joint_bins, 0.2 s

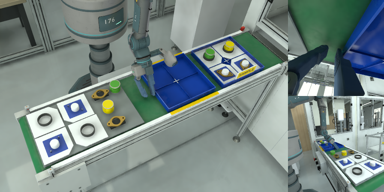R joints 4 64 121 4 -38 1, 556 -49 23, 54 -8 -84, 15 99 0, 24. Torso joints 292. Camera 1166 -608 1030, -48 40 -78, 60 80 4

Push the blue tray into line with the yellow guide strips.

127 128 128 129 128 128 67 128
